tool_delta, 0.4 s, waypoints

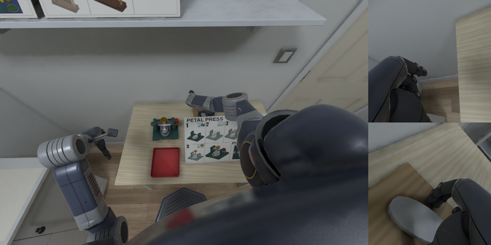R 153 765 563, 0 100 0, 96 0 27, 72, tips 15 4 124, 24 91 125, 6 90 125, -10 41 66, -21 39 60. L -325 507 222, 0 100 0, 46 0 -89, 72, tips 15 12 123, 16 -106 124, 6 -43 74, -10 -40 66, -21 -39 60. Base. Head -27 57. Camera 788, 0 84 55, 100 0 0

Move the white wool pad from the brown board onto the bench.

R500500500500500501478t500512500i500488500m500488500r500500500l500500500 L500500500t500500500i500500500m500500500r500500500l500500500 B500500500
